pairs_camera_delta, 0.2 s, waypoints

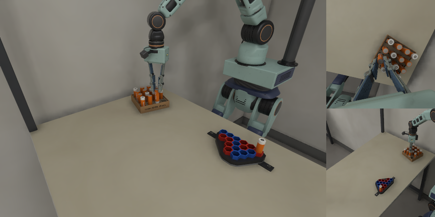R -29 -101 880, -1 87 50, -94 -17 29, 20. Base. Camera 462, 0 -87 -50

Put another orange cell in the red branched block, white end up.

position x=+14 y=-11 z=-23 rotation rx=+0.0 ry=+0.1 rz=-0.2 grip=-9
